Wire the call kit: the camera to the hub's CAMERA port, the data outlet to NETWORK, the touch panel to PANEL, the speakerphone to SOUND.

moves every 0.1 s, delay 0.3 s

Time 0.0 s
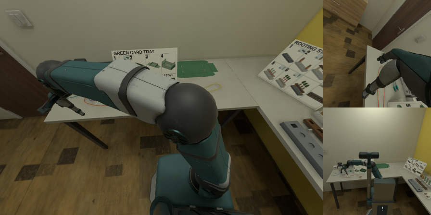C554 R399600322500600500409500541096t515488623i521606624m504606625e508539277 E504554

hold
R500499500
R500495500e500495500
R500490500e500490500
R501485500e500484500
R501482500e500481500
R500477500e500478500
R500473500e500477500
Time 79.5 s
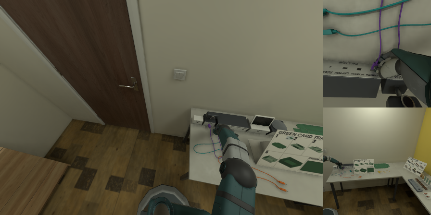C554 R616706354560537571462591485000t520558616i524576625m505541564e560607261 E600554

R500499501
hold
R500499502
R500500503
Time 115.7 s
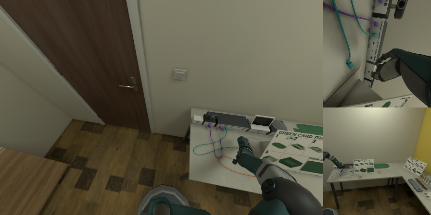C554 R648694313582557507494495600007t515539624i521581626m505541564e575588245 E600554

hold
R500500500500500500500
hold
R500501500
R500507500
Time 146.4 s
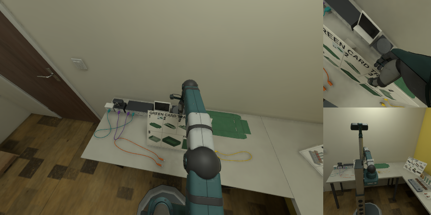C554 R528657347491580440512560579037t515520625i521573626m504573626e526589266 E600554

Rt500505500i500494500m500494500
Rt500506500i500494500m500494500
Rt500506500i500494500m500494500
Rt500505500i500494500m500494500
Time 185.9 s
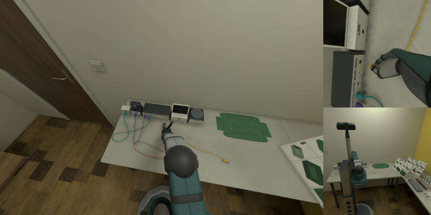C554 R500707359452533581553585497000t530554618i523573626m505540564e512593267 E600554

hold
hold
R501500503500501501500
R501499506499502502500
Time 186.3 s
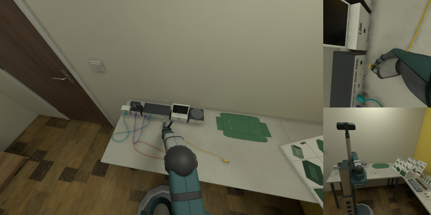C554 R500708361451533581554584498000t530554618i523573626m505540564e512595268 E600554

R502499509499503502500
R503499510499503502500
R503500508
R502501506500501501500
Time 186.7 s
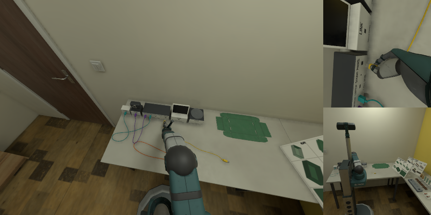C554 R500708362452533582553585497000t530554618i523573626m505540564e512595268 E600554

R501501505
R501500505
R501499504
R501500502
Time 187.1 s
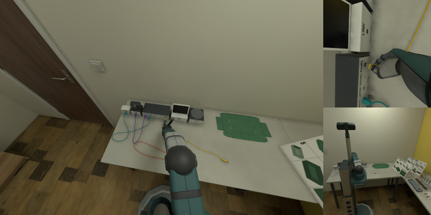C554 R501708366454533583551586494000t530554618i523573626m505540564e513597269 E600554

hold
hold
hold
R501498501
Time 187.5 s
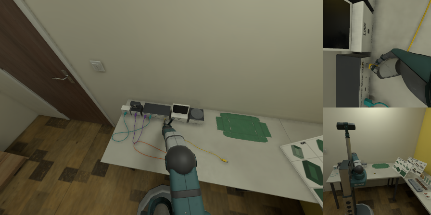C554 R502709367454533583551586494000t530554618i523573626m505540564e513599269 E600554

R502497501501501500500
R503497502
R503497503
R502498504
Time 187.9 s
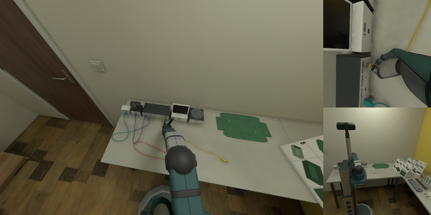C554 R502708367454533583551586494000t530554618i523573626m505540564e513599269 E600554

R502498504
R501499503500500500500
hold
hold
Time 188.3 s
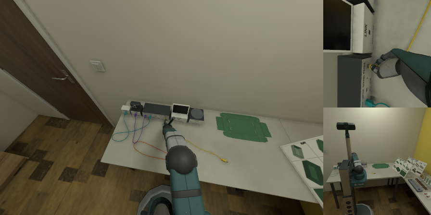C554 R502708368455532583551586494000t531555617i523574626m505540564e513599269 E600554

hold
hold
hold
hold
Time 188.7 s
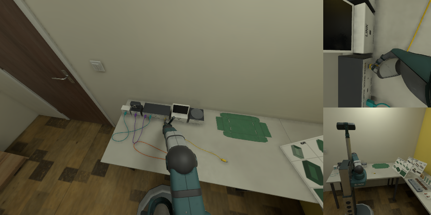C554 R503708369455533583551586494000t531555617i523574626m505540564e513599269 E600554

hold
hold
hold
hold
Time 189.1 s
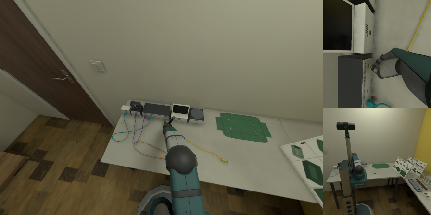C554 R503708369455532583551586494000t531555617i523574626m505540564e513599269 E600554

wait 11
Rt501485507i500508500
Rt502477508i500510500
Rt503477507i500510500
Rt499484504i500507500
Rt495498501i499500499
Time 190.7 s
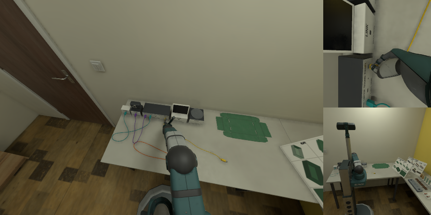C554 R503708369455532583551586494000t531554618i523575626m505540564e513599269 E600554

R500500500t494504500i499497499
Rt495506499
hold
hold
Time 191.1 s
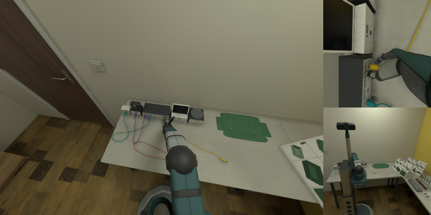C554 R503708369455532583551586494016t531531626i522585626m505540564e513599269 E600554

Rt499501500
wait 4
R499500498499503503500
R498500495499507506500
R497501494498510509500
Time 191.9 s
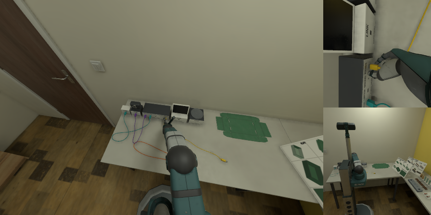C554 R503708369455532583551586494008t525538625i522582625m505540564e513599269 E600554

R497501493498512510500
R497501493498511510500
R498500494498510508500
R499500497499506505500
